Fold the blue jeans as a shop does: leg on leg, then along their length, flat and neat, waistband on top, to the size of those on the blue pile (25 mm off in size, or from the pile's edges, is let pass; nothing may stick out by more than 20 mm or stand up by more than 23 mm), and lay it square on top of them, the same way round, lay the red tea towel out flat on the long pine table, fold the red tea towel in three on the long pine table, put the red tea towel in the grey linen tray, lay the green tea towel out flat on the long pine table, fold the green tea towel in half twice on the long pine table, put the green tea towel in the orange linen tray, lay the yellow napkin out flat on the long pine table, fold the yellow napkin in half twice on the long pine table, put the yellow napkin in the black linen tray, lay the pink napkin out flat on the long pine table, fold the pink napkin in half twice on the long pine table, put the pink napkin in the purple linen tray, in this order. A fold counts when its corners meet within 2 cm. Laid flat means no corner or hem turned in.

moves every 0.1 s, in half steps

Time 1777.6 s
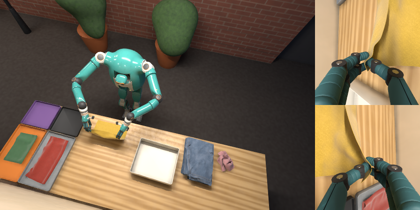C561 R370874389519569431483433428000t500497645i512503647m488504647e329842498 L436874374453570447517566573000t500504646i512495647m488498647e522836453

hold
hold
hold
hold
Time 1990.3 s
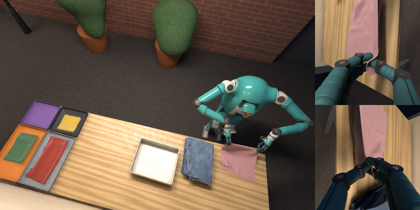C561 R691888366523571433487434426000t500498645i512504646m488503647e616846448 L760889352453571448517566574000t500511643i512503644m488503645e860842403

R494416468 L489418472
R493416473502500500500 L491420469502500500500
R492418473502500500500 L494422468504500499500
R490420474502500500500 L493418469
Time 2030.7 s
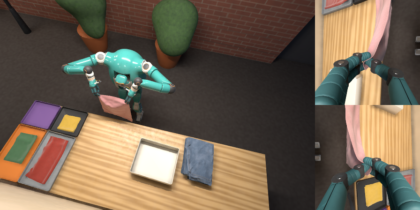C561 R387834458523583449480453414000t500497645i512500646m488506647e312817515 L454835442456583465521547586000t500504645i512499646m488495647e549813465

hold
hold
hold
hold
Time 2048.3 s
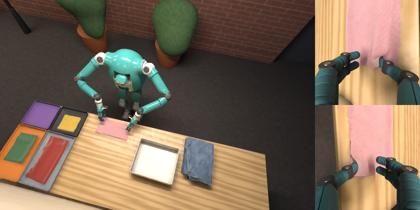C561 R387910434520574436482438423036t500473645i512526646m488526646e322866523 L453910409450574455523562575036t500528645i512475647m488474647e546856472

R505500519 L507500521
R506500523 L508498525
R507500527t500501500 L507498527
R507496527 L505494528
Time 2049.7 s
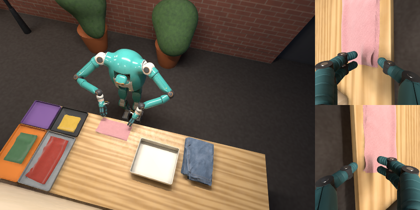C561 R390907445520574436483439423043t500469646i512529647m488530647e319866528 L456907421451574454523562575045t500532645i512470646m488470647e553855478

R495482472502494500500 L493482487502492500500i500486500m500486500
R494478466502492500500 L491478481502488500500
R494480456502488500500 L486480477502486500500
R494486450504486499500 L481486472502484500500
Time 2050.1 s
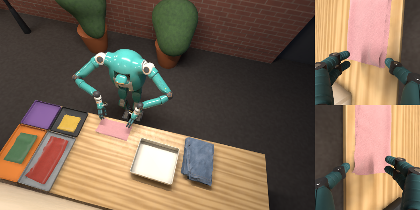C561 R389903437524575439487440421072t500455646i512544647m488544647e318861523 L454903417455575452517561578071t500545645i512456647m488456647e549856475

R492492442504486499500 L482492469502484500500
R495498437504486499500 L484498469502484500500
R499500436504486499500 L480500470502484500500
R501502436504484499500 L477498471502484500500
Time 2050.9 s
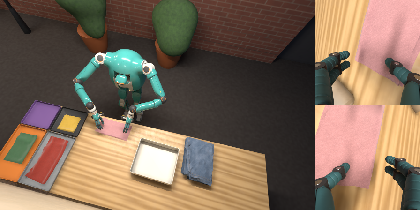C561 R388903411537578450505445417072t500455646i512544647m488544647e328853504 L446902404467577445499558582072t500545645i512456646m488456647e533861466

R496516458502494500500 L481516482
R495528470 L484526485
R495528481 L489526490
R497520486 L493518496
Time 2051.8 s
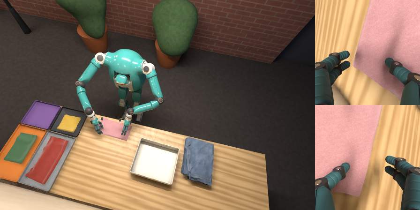C561 R387908403538579452507446416072t500455646i512544647m488544647e334854499 L442908400468577445497557582072t500545645i512456646m488456647e528863465

R500504500 L498502500
R502504501 L498504500
R502504501 L498506500
R502504501
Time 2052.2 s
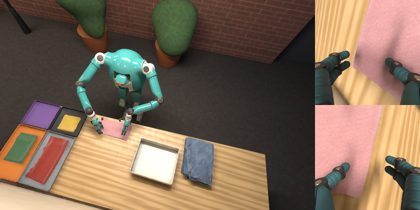C561 R387909403538579452507446416072t500455646i512544647m488544647e334855499 L441909400468577445497557582072t500545645i512456646m488456647e527864465

R500506500 L498504500
R500506500 L498506500
hold
hold
Lt500502501
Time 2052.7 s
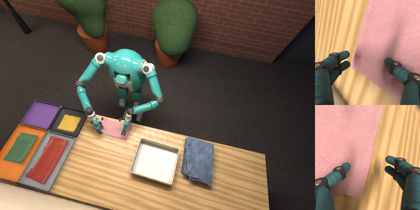C561 R387910403538579452507446416071t500456646i512544647m488544647e335855499 L441909400468577445497557582070t500543645i512456646m488456647e527864465

Rt500498500 Lt500503501
Lt500504501
L499502494
R500504500t500497500 L498504490t500505500
R498504500 L499504486
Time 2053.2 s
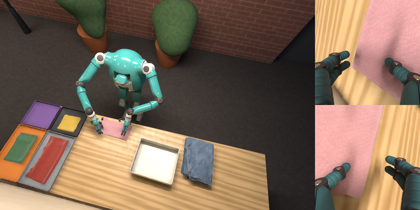C561 R387910403538579452507446416071t500456645i512544647m488544647e334855499 L441909399468577445497557582072t500545646i512456646m488456647e527864465

R495504503 L498504484498500500500
R493506504498502500500t500496500 L497504478498502500500t500503500
R493506506 L496504476
R493506506500502502500t500495500 L498504474498502500500
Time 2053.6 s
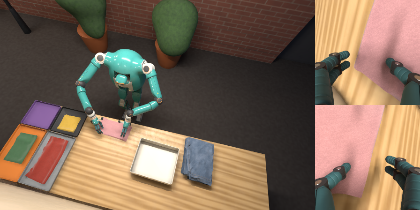C561 R386910404538578451506445417070t500457645i512544647m488544647e333855500 L440909396467577446498557582074t500547645i512456646m488456647e525863463

R493506506 L498504474
R495506505500502500500t500494500 L496504474498502500500
R496506507500502500500 L494504475t500501501
R498508507t500493500 L494504475500502498500
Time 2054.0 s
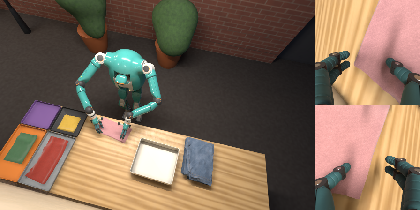C561 R386910405537579451505445417070t500457645i512544647m488544647e332855501 L439909391466577446499557582074t500546646i512456646m488456647e523861462

R498508507500502502500 L492504475500504498500
R498506509 L492504475t500501500
R498506511500502500500t500492501 L492504475498502500500t500501500
R500506510 L492502475498504500500
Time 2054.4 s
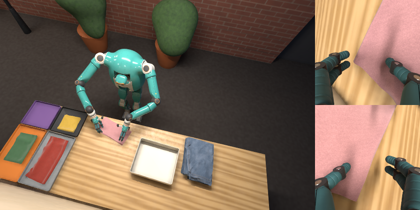C561 R386910406536578450504445417070t500456646i512544647m488544647e331855502 L437909386465577447501557582073t500546646i512456646m488456647e519860460

R500508510500502500500t500491500 L491502478
R503508512 L489502478498502500500
R503508514502504501500 L489502478498504500500t500500499
R503506514t500491500 L489502478
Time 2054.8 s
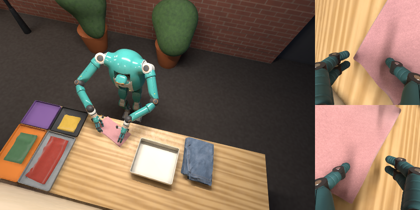C561 R387909408535579449502445416072t500455645i512544647m488544647e330855503 L435909381463577448503557582073t500546645i512456646m488456647e515859458

R503506514500502500500 L487502479498504499500
R505506513500502500500 L487502480
R505506513 L487500480500502500500t500500501
R507506511500502500500 L485502481500504500500
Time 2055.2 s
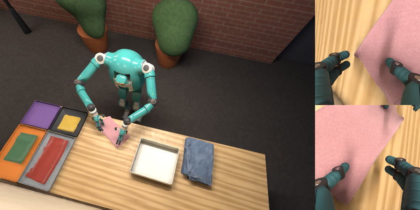C561 R388909411535579449501445416073t500454646i512544647m488544647e329856504 L432909377463577449505557582073t500546645i512456646m488456647e511857456

R507506511500504500500 L485502481
R509506510 L488502482500502500500
R506506507t500494500 L489502486
R503506505 L493502489498502500500t500501500
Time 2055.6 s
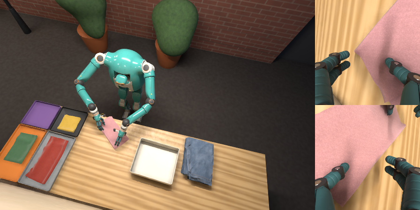C561 R389909412534579448500445417074t500453646i512544647m488544647e329856505 L429909374462577449507557582072t500545646i512456646m488456647e506856455

R503506505t500495499 L494502493
hold
Rt500496499
hold
Rt500497500 Lt500502500
R500504502500502500500 L500504498
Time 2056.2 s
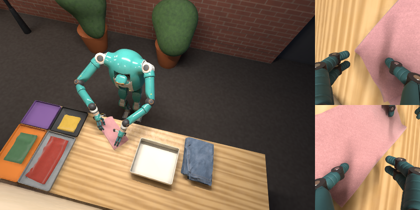C561 R389909412534579448500445416074t500453645i512544647m488544647e329856505 L429909373461577449507557582072t500545646i512456646m488456647e505856455

L497504497
R503506503 L493504496500502500500
R506506507502502500500t500498501 L488504493
R508506508 L486504491500504500500
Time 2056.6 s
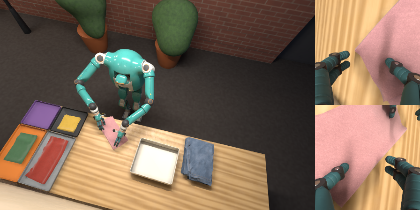C561 R390909413533579448499445416073t500454645i512544647m488544647e329857505 L428909373461577450508557582072t500545645i512456646m488456647e503855454

R511504510501502498500 L483504490
R513504511500504498500 L481502488498504500500
R513504511500504500500t500497500 L479502489498504500500
R515504511500504500500 L479502489500504500500
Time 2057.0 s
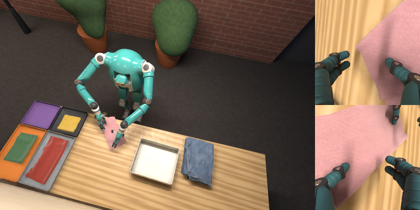C561 R392909415532579448497446416072t500455646i512544647m488544647e329858506 L424909370459577451510557581072t500545645i512456646m488456647e498854454

R515502511t500497500 L478502487500504500500
R517502510500502500500 L476502487498504500500
R516502508500504500500 L479500491498504500500
R519502510 L478500493500504500500
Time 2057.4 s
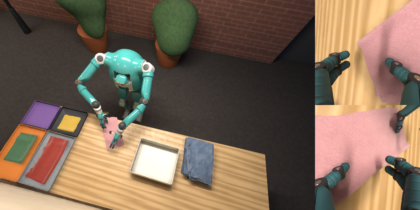C561 R396909417531579447495446416073t500454646i512544647m488544647e330859506 L419909368458577452513557581073t500546645i512456646m488456647e490852453

R519502512 L478500495500504500500
R519500512500504500500t500498500 L477500497500504500500
R519500512 L477500499498504500500
R521500511500504498500 L477502499500504502500
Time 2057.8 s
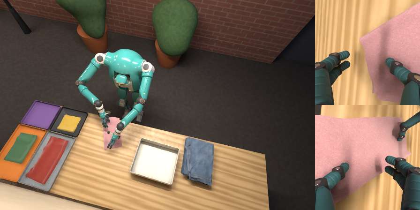C561 R400909420530579446493446416074t500453646i512544647m488544647e331860505 L414909367456577453516558580073t500546646i512456646m488456647e484851454

R521500511 L478504501500504500500t500499500
R523502509500502500500t500500499 L476504502500504500500
R520504506t500501500 L480502503500504500500
R517506504500502500500t500501500 L482502502
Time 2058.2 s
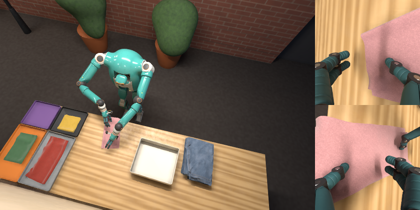C561 R404909422529579446491446417073t500454645i512544647m488544647e333862505 L409909368455577455518557580072t500545646i512456646m488456647e477849455

R513506503500502500500 L488502501500502500500
R509504504t500500501 L490502502
Rt500499500
hold
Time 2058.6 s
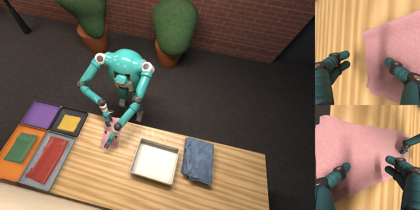C561 R406910423529579446491446417070t500456645i512544647m488544647e334863504 L407909368454577456519557580072t500545646i512456646m488456647e474848455

Lt500501500
Rt500497500
R500500498t500501500i500497500m500497500 L500500500t500498500i500503500m500503500
R500492498t500504500 L500492500t500495500i500504500m500504500
R500482498t500511499i500492499m500493499 L500482500t500488499i500509500m500509500
R500476500t500517498i500488499m500489499 L503474503500502500500t500481497i500514498m500514498
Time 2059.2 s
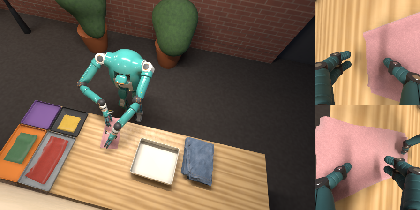C561 R406908422529579445491446417063t500460645i512541646m488541647e334862504 L407907368454577456519557580063t500540645i512460647m488460647e476848455

R499478502498500500500t500497500i500501500m500500499 L507476511t500502500i500499500m500499500
R498482509496498499500t500492501i500504501m500504501 L518480523500504500500
R499484515496496499500m500506500 L526484539502506501500
R496488519496496499500 L534486556502508501500
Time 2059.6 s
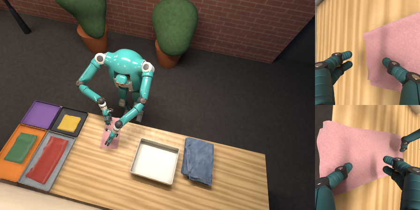C561 R406903424530577444492444418064t500459645i512540647m488540647e331861505 L411902373453577457521557579063t500540645i512460646m488460647e489849452

R495490524494496499500m500501500 L537490567502508500500
R495494530494496499500 L537494569502508500500
R493496532494496499500 L533494570504508501500
R495500530496494499500 L526498568504506501500e563516516
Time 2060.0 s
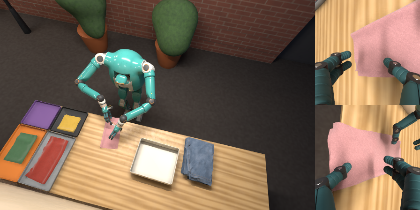C561 R405902430532575441494440420065t500458646i512541647m488541647e327861510 L418900388451578461525556579065t500542645i512459646m488459647e509852454

R498500525496494499500 L520500567502506501500e551516517
R499500523496496499500 L514504567502508501500e545514516
R499500523494496501500 L510506568504508501500e539512515
R497502523494494501500 L508512568504508499500
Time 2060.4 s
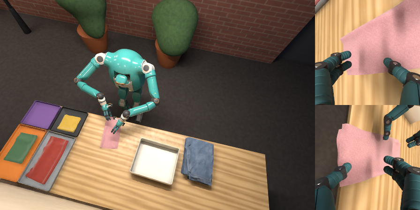C561 R404901435534572440497437422065t500458646i512541647m488541647e324862515 L422901403448578464529555579065t500542645i512459646m488459647e519855457

R497500523494494499500 L506514567502508500500
R498500525494496499500 L505520565502508500500
R498502527496496499500 L506522558502506501500
R499508523 L503522547502504501500
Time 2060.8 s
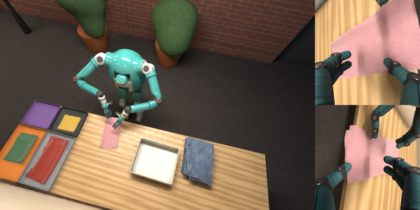C561 R404901441537569438499434425065t500458646i512541647m488541647e321862520 L423904417446578468533554577065t500542645i512459646m488459647e525859461

R501518522 L500526535
R502520518 L499524523
R501518514 L499518515
R501510506498500500500 L499508506
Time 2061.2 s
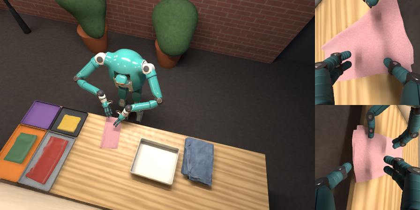C561 R404905445537569438500433425066t500458646i512541647m488541647e321865523 L423909422446578469533554578065t500542645i512459646m488459647e526862463

L500504502
R500502500
hold
hold
L498502500
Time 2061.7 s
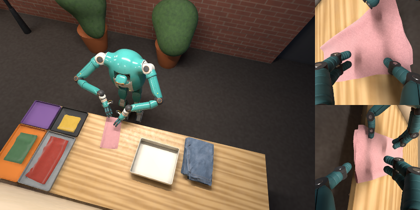C561 R404906445537569438500433426066t500458646i512541647m488541647e321865524 L423910423446578469533554578065t500542645i512459646m488459647e526862463

L498504500
L498506500
hold
L500506500
Lt500502500
hold
Lt500503501
hold
Lt500504501
hold
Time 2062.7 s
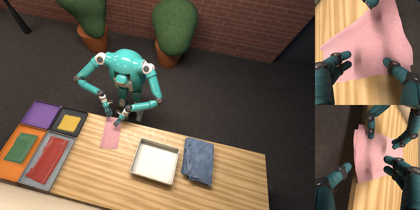C561 R404906445537569438500433426066t500458646i512541647m488541647e321865524 L423910423446578469533553578064t500541645i512459646m488459647e526862463

L502506500500502500500
L504506499t500505500
L509504496500502500500
L513506495500504498500
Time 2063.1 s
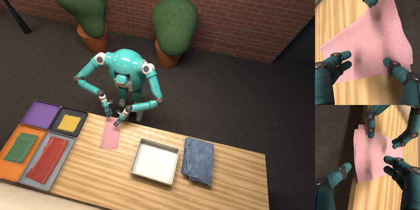C561 R404906445537569438500433426066t500458646i512541647m488541647e321865524 L424910422445578471535553577065t500541645i512459646m488459647e526862463

L515508494500506498500
L515508494t500505501
L517508494500504498500
L517510494500506498500
